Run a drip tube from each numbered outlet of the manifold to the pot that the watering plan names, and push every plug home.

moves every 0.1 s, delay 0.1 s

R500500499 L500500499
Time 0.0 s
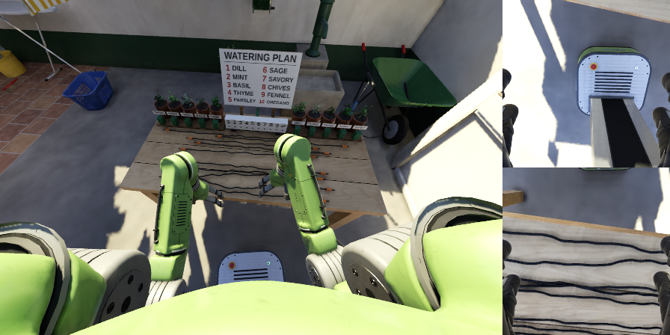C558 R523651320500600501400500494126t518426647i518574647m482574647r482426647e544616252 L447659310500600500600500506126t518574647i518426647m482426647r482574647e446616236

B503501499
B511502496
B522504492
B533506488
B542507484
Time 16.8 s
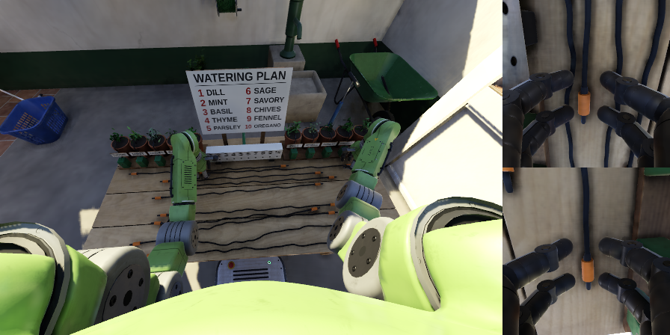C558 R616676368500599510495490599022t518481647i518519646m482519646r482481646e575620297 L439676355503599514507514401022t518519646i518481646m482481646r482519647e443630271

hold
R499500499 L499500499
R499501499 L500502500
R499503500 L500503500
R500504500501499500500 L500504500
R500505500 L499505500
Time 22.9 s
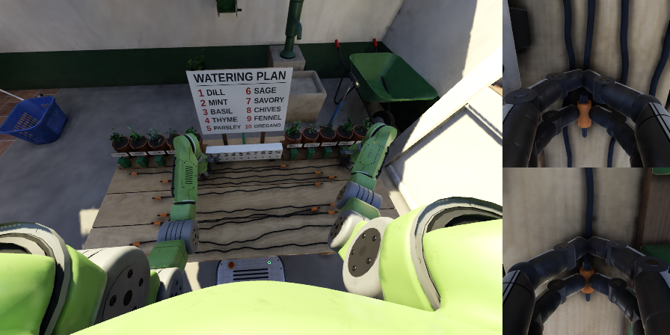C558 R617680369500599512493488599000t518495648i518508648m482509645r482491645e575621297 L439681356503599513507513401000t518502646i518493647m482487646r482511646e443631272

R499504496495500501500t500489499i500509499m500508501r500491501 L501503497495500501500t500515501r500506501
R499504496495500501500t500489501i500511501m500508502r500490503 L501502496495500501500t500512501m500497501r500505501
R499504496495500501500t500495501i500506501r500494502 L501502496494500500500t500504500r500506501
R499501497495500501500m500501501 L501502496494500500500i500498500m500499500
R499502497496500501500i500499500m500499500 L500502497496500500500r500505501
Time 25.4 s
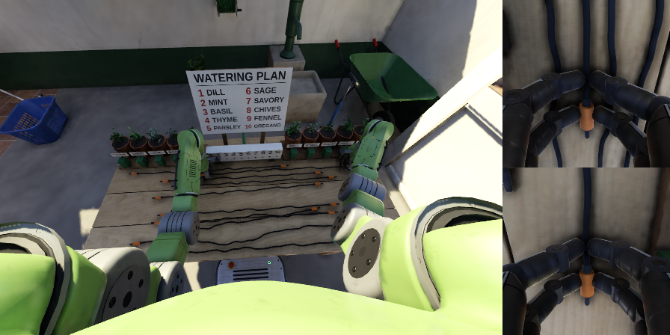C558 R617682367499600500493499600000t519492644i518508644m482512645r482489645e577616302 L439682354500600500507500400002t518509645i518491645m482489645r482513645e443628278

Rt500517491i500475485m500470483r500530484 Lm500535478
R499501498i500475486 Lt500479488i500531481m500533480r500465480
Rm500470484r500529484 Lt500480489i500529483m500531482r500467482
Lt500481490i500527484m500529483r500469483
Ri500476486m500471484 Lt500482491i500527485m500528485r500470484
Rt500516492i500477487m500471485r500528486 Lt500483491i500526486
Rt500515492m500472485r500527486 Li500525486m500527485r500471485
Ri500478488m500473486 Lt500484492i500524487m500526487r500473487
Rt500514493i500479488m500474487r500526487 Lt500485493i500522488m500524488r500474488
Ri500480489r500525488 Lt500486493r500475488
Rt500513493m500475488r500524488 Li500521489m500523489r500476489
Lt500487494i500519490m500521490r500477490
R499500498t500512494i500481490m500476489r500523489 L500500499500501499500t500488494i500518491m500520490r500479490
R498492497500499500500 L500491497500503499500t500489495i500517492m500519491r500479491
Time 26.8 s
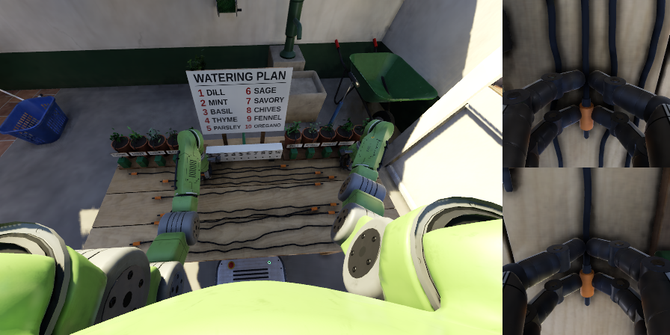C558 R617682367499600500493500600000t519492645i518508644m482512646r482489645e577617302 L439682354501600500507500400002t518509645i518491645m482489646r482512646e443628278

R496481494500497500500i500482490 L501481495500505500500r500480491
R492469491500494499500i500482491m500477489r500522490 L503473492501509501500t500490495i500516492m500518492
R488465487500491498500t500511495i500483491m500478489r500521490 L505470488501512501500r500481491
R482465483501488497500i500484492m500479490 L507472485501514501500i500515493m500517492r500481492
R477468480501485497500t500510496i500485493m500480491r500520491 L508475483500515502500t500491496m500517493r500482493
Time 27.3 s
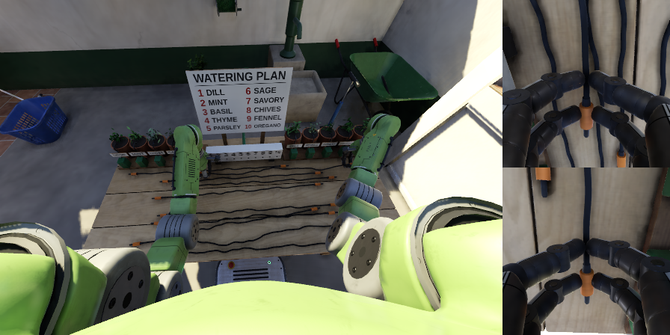C558 R612668362501600502481499598000t519492645i518508645m482512646r482488646e572619296 L442669350500600502490502401002t518509645i518491645m482489646r482513646e444625274

R472471478500484497500t500509496i500486493m500481491r500519492 L510478482500515502500
R468472477500485497500i500487494m500482492r500517493 L511479481500515502500i500514494m500516493
R466475476501485497500t500507497i500488495m500484493r500516494 L512481481500516502500i500513494m500516493r500483493
R464477475501485497500t500506498i500490496m500486495r500514495e476495473 L512483481500516502500t500493497i500512495m500514494r500485494
R463480476500485497500t500505498i500492497m500488495r500512495 L511486481500515502500i500511495m500513494r500486494
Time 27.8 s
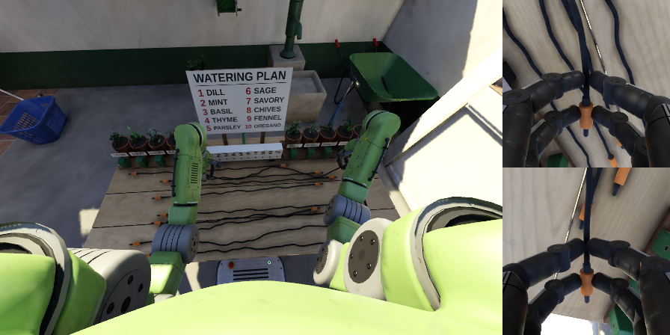C558 R597656351507600506455498590000t519492645i518508645m482512646r482488646e561621283 L448660341496600503463502407002t518509645i518491645m482488646r482512646e447621265

R462483478500485497500t500504498i500494497m500489496r500510496e477488471 L510488482501515502500t500494498i500509496m500512495r500487495
R461490480500484497500t500502499i500496498m500491497r500508497 L510494484500516502500t500495498m500511496r500488496e502499486
R461491481501484498500t500501500i500498499m500493498r500506498 L509494487501516502500i500508497r500489496
R460499482500484499500t500501500i500499500m500494498r500505498 L507499489500515501500t500496498i500507497m500509496r500490496
R458500485500484500500t500501500i500499500m500495499r500504499 L506499491500515501500t500497499i500505498m500507497r500491497
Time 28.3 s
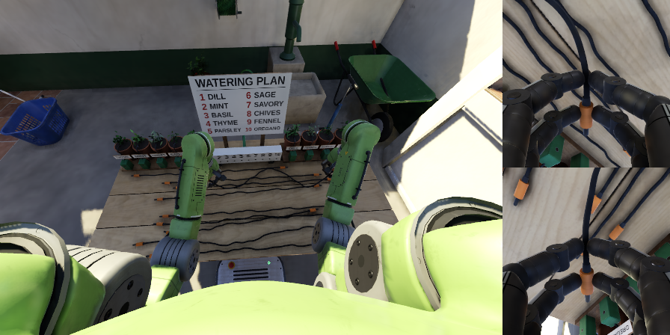C558 R580654342510599510435499576002t519491646i518509645m482513647r482488647e552623271 L452660334494600506441501419002t518509646i518490646m482488646r482513647e448623259

R456504485500483500500t500501500i500499500 L506502491500515500500t500498500i500504499m500506498r500493498
R454505485500483500500i500499500m500496499r500504499 L506504490500516500500t500499500i500503499m500505499r500494498
R455508486499484501500 L505504491500516500500i500502499
R457509488499484501500 L504505492500515500500i500502499m500504499r500495498
R461510490500484501500 L504506493500515499500
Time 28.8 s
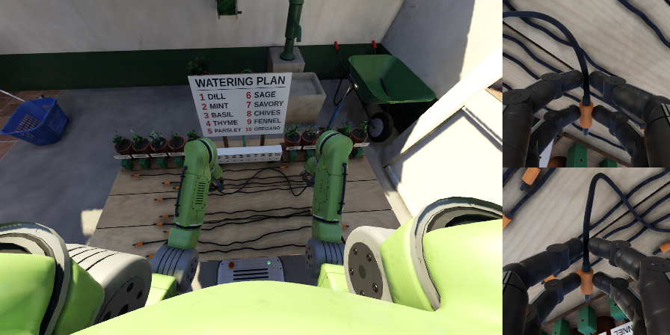C558 R555657334508599512414500551003t519491646i518510646m482513647r482487647e545626257 L456662330495600508420501441004t519509646i518489646m482488647r482513647e447624253

R466510491500483501500i500499500r500504499e498502485 L503507494500515500500t500499500i500502500
R476510494500483501500 L501507496500515500500t499500500i500501500m500503499r500496499
R487512497499484501500 L499507499499516500500t500501500
R497513505497485501500t500497500i500502500m500499499r500502499 L495509505498516499500t500501500
R505514515496485502500 L492509512497515499500t500502500i500499500m500501499r500498499
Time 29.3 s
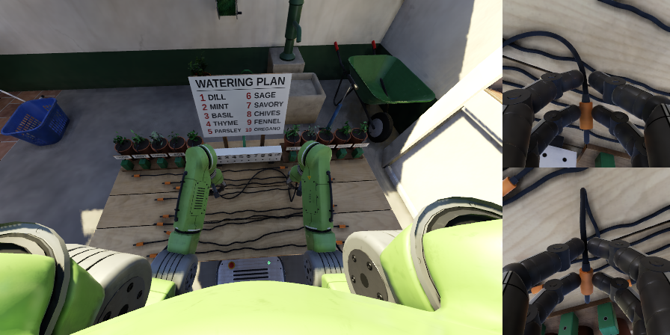C558 R544663332504599513404500527001t519491646i518509646m482513647r482487647e544628253 L456666329498600508407501463004t518509646i518490646m482489647r482512647e447625251

R500497497501504500500m500498499 L502498497501496500500m500499500
L506494491502490501500
Rm500497499r500503499
hold
R499499500500500500500m500496498
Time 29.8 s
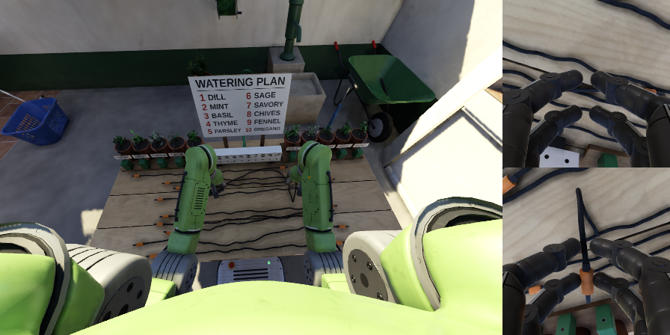C558 R545663332504599513404500528007t519488646i518511646m482513647r482487647e544628253 L456666329498600508408501462006t518511646i518489647m482489646r482511646e447625251

R500500501 L500500501
R500500500m500496498r500504498
Rm500496498
hold
Rm500495499r500504499
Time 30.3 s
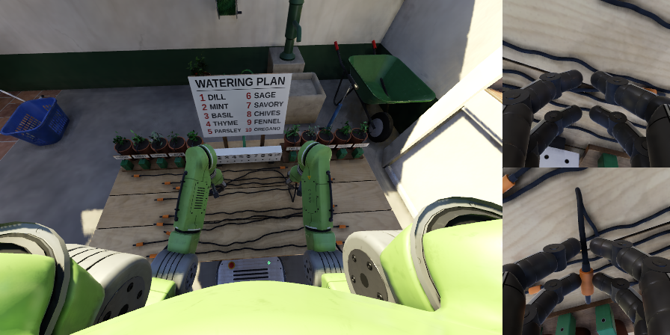C558 R544663332504599513404500528007t519488646i518511646m482513646r482487646e544628252 L456666329498600508408501462006t518511646i518489647m482489646r482511646e447625251

hold
Rr500505499
Rm500495499
Rm500494498
Rm500494498r500506498
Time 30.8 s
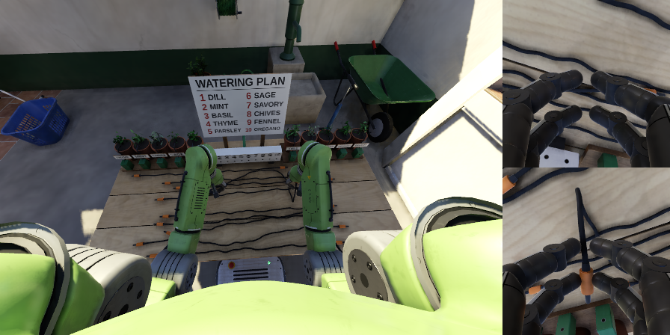C558 R544663332504599513404500528007t519488646i518511646m482513647r482487647e544628252 L456666329498600508408501462006t518511646i518489647m482489646r482511646e447625251

hold
Rt500504500i500496500m500497499r500502499
Rm500498499
Rt500504500i500495500m500499499r500501499
Rt500504500i500495500
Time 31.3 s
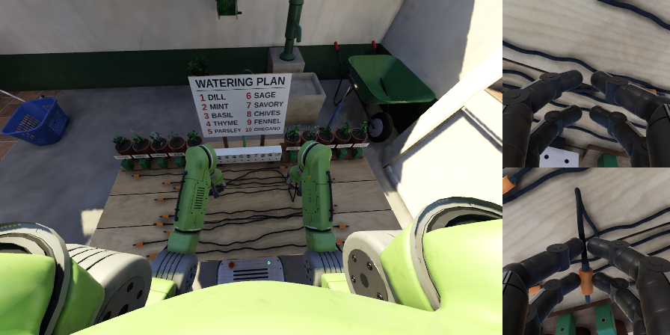C558 R544663332504599513404500528000t519492646i518508646m482513647r482487647e544628253 L456666329498600508408501462006t518511646i518489647m482489646r482511646e447625251

Rt500504500i500495500
Rt500505500i500495500m500499500r500501500
Rt500506500i500494500
Rt500507499i500494499
Rt500507497i500488495m500490497r500509497
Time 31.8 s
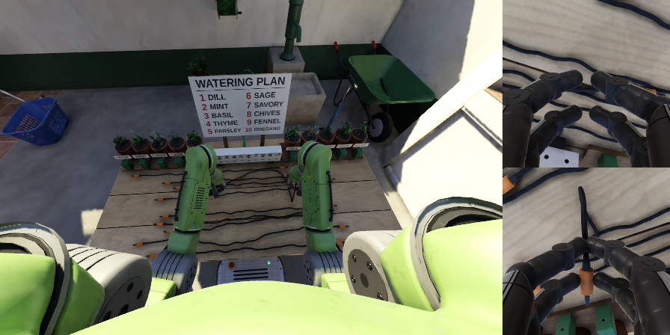C558 R544663332504599513404500528000t519495648i518506649m482514647r482487647e544628253 L456666329498600508408501462006t518511646i518489647m482489646r482511646e447625251

Rt500515492i500477488m500479491r500520492
Rt500521487i500468480m500470484r500530485
Rt500522487i500467479m500469483r500531483
Rt500520488i500469480m500471484r500528484
Rt500515492i500475486m500478489r500522490
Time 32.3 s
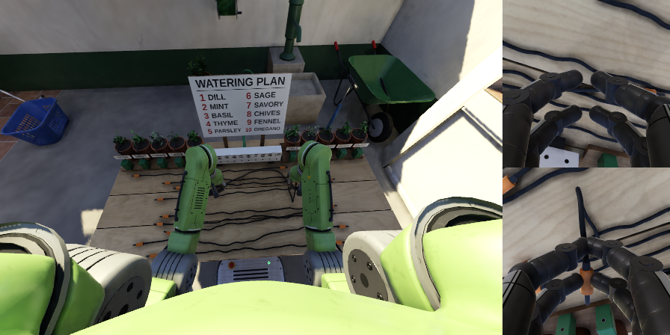C558 R544663332504599513404500528000t519497647i518505648m482511647r482489646e544628253 L456666329498600508408501462006t518511646i518489647m482489646r482511646e447625251

Rt500511494i500481490m500484493r500515493
Rt500507497i500487494m500490496r500509496
Rt500507497
Rm500490496r500510496
hold
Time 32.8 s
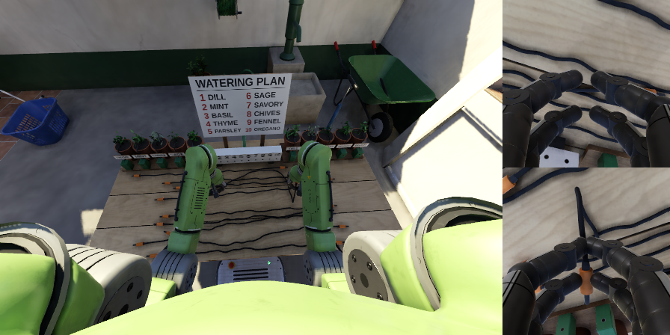C558 R544663332504599513404500528000t519496647i518505648m482511647r482488647e544628253 L456666329498600508408501462006t518511646i518489647m482489646r482511646e447625251

R501500499
hold
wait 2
R500500500500499500500 L497500499500497500500t500506500i500494500m500494500r500506500
R501501502499497500500 L495500500500493499500t500508500i500492500m500492500r500508500
R502504504499496500500 L494500501499489499500
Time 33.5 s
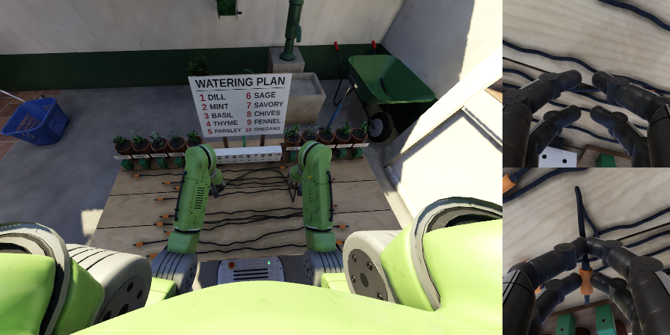C558 R545663332504599513404500527000t519496647i518505648m482511647r482488647e544628253 L455667329497600507409501459011t518514646i518487646m482486646r482513646e447625251

R503505506499496500500 L493501501499486499500
R504506507499495500500 L492502501499485499500
R504505508498494500500 L492502500499485499500
R503505509498495501500 L491502500499484499500
R503505509499495501500 L491503500499484499500
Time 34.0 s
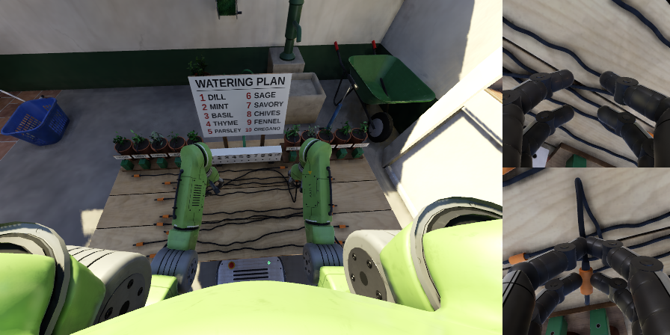C558 R546667337502600509402500518000t519496647i518505648m482511647r482488647e544628258 L451668330498600505423501436022t518519646i518481647m482481646r482519646e447626253

R503505509499495500500 L491503501499484499500
R503505509499494500500 L491504500499484499500
R503504510499494500500 L491504500499484499500
R503504511498495500500 L491504500499484499500
R503504511498495500500 L491503500499484499500
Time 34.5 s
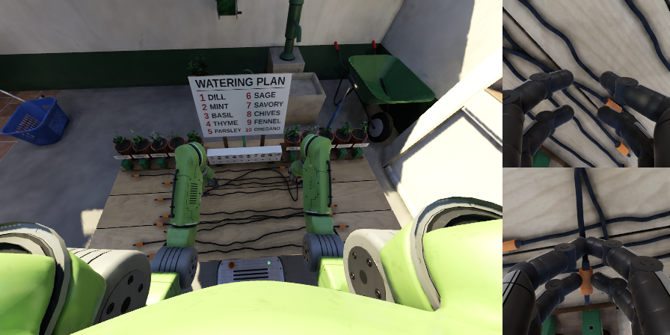C558 R548669342501600506400500508000t519496647i518505648m482511647r482488647e545628264 L447670330499600502445501416022t518519646i518481647m482481646r482519646e446628255

R503504511499495500500 L491504500499484499500
R503504511499495500500 L490505500499484499500
R503505512499495500500 L490505499499484499500
R503505513499496500500 L491506499500485499500
R502504514499497500500 L492506500500485500500
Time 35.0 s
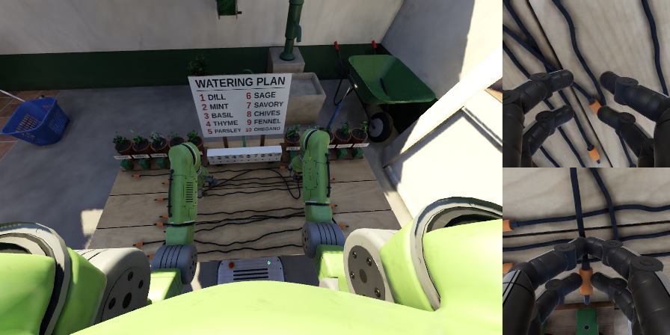C558 R549672348500600503400500500000t519496647i518505648m482511647r482488647e545627270 L442672330501600500468501405022t518519646i518481647m482481646r482519646e445629256

R502504514499498500500 L491506501500484500500
R502504514499498500500 L491506500500484500500
R502504515500498500500 L491507500500484499500
R501503515500498500500 L491508500500484499500
R501503513500498500500 L492507500500486500500
